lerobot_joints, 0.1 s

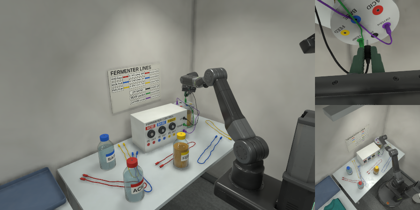R joints 22 52 43 -9 48 -154, 768 -382 1064, 51 -33 -79, 66 74 13, 12. Torso joints 430. Base. Camera -224 863 1537, 70 -64 -33, -68 -73 -3
{"j1.pos": 22.0, "j2.pos": 52.0, "j3.pos": 43.2, "j4.pos": -8.7, "j5.pos": 47.9, "j6.pos": -153.8, "grip.pos": 11, "t1.pos": 430.0, "forward.pos": 0.0, "left.pos": 0.0, "turn_left.pos": 0.0}

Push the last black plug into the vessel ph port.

{"j1.pos": 21.2, "j2.pos": 54.4, "j3.pos": 40.5, "j4.pos": -11.6, "j5.pos": 44.9, "j6.pos": -156.9, "grip.pos": 0, "t1.pos": 430.0, "forward.pos": -0.1, "left.pos": 0.0, "turn_left.pos": 0.0}
